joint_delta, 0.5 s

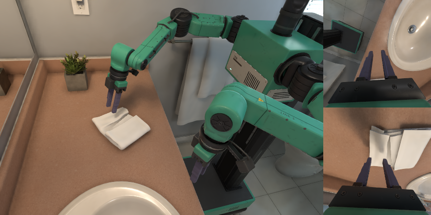R joints 93 20 -108 69 92 -62 24, 622 -89 70, 23 10 -97, -43 90 -1, 34. L joints 81 77 -74 121 92 -97 -16, 418 303 150, 0 0 -100, 87 50 0, 24. Torso joints 748. Camera 634 531 625, -26 -70 -66, -96 25 11

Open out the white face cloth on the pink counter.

R447497489480469545499500
